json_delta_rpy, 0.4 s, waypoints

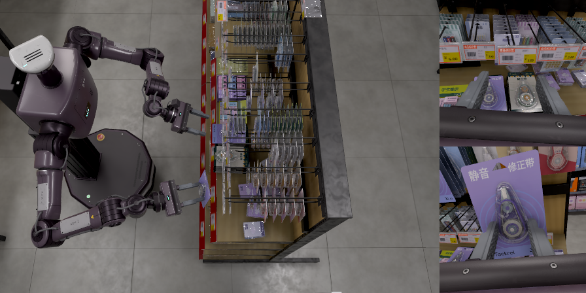R 613 -357 1216, 92 35 -18, 33 -94 -11, 40. L 603 -63 1112, 93 -8 -37, -9 -100 0, 64. Base. Camera 689 -689 2490, -1 37 -93, 100 8 2

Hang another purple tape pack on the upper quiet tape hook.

{"right": {"position": {"x": -0.2, "y": -0.3, "z": 0.1}, "rotation": {"roll": 0.0, "pitch": -0.1, "yaw": 0.0}, "grip": 0.30}, "left": {"position": {"x": 1.3, "y": 31.2, "z": -74.5}, "rotation": {"roll": 1.3, "pitch": 20.5, "yaw": 7.2}}}
